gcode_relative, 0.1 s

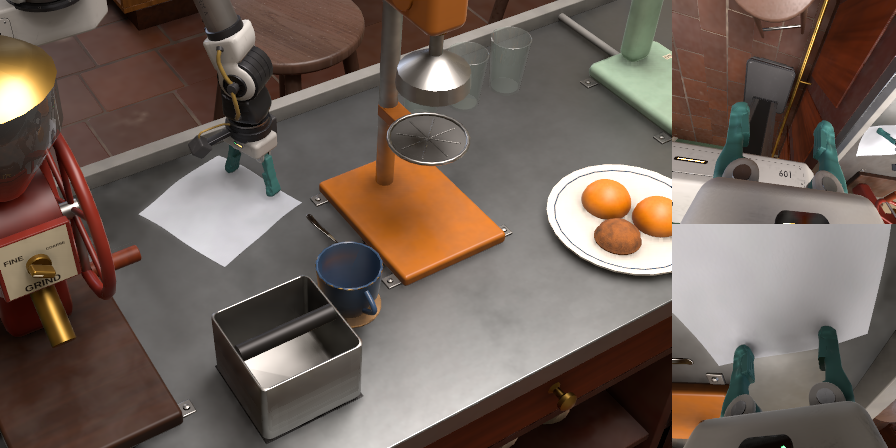R 234 -510 874, 0 0 -100, -32 95 0, 72. L 335 -62 1101, 0 0 -100, 0 -100 0, 72. Camera -280 -1599 1905, 38 62 -69, 85 -52 0

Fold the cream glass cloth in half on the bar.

T1 G91 G1 X4.4 Y-0.1 Z-0.5 A0.0 B0.0 C-3.1 S72.0
